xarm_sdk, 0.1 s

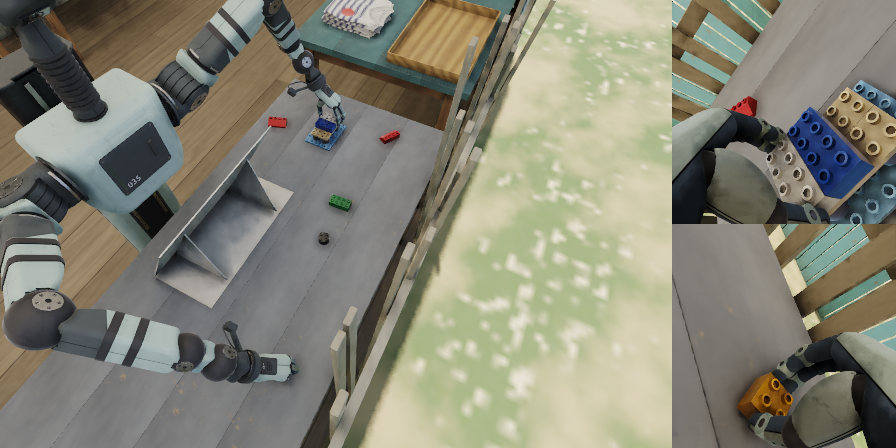R 620 -166 20, 0 0 -100, 81 59 0, 26, tips 13 20 104, 19 59 105, 4 58 105, -8 34 51. L 273 570 48, 0 1 -100, -100 -9 0, 57, tips 12 -6 105, 19 -76 107, 5 -76 105, -8 -36 47. Base. Camera 810 -232 945, -27 44 -86, 84 54 1
right.set_servo_cartesian([620.2, -166.4, 19.8, 180.0, -0.2, 126.0])
right.set_gripper_position(270)
right.move_thumb(13.1, 20.2, 104.3)
right.move_index(18.9, 58.5, 105.2)
right.move_middle(4.3, 58.3, 104.9)
right.move_ring(-8.3, 33.8, 51.3)
left.set_servo_cartesian([273.1, 570.1, 47.9, -179.8, 0.4, -85.0])
left.set_gripper_position(605)
left.move_thumb(12.2, -6.0, 104.6)
left.move_index(19.4, -76.3, 107.1)
left.move_middle(4.5, -75.5, 104.9)
left.move_ring(-8.2, -36.4, 47.1)
base.move(0.0, 0.0, 0.0)

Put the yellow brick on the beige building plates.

right.set_servo_cartesian([621.0, -165.2, 19.6, 180.1, -0.1, 126.0])
right.set_gripper_position(115)
right.move_thumb(15.9, 49.4, 93.3)
right.move_index(17.8, 43.0, 100.7)
right.move_middle(4.3, 44.1, 99.7)
right.move_ring(-8.3, 33.8, 49.0)
left.set_servo_cartesian([272.5, 569.4, 37.7, -180.2, -0.1, -84.9])
left.set_gripper_position(450)
left.move_thumb(16.3, -47.9, 93.0)
left.move_index(18.6, -60.4, 108.1)
left.move_middle(4.2, -51.7, 100.0)
left.move_ring(-8.2, -36.5, 47.1)
